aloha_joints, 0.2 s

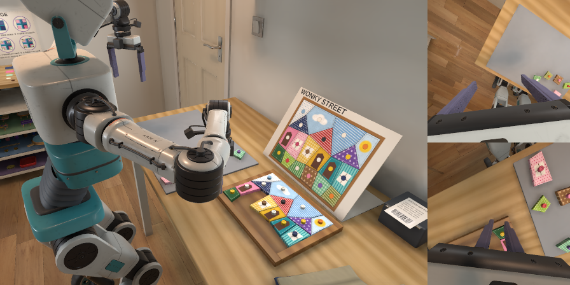R joints 80 76 -85 126 -95 88 -89, 351 -323 847, 0 -1 -100, 65 76 -1, 30. L joints 116 66 -84 122 -64 109 -89, 332 280 1045, 0 0 -100, 50 -87 0, 128. Torso joints 307. Base. Camera -94 -908 1451, 50 69 -52, 81 -59 0
[2.032, 1.146, -1.468, 2.123, -1.120, 1.905, -1.553, 1.00, 1.400, 1.328, -1.477, 2.201, -1.654, 1.543, -1.561, 0.24, 0.307, 0.000, 0.000, 0.000]

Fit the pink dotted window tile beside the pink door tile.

[2.032, 1.147, -1.468, 2.123, -1.120, 1.905, -1.554, 1.00, 1.391, 1.217, -1.464, 2.298, -1.658, 1.571, -1.364, 0.24, 0.306, 0.000, 0.000, 0.000]
